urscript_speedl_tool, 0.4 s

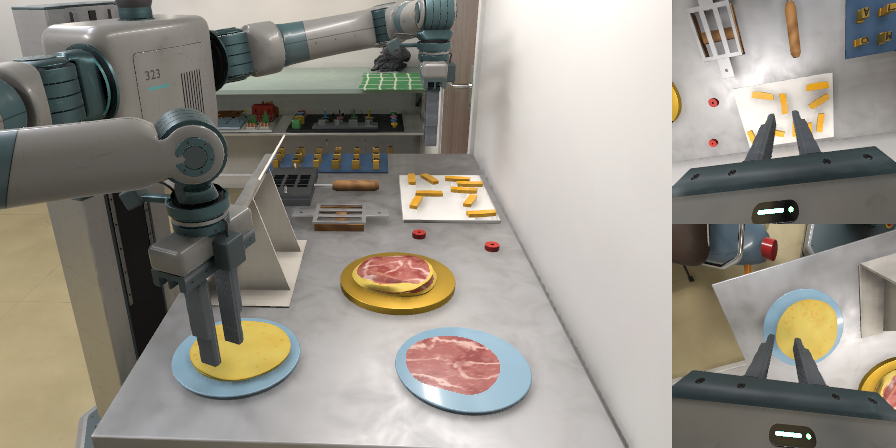R -152 423 586, 3 100 4, 46 -4 89, 36. L 199 335 1205, 0 100 0, 9 0 100, 31. Camera 478, -1 41 91, 100 2 0

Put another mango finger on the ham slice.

speedl(in_tool([0.009, -0.004, 0.002, 0.00, 0.00, 0.00]), a=5) # right
rq_move(184) # right
speedl(in_tool([0.000, 0.000, 0.000, 0.00, 0.00, 0.00]), a=5) # left
rq_move(193) # left
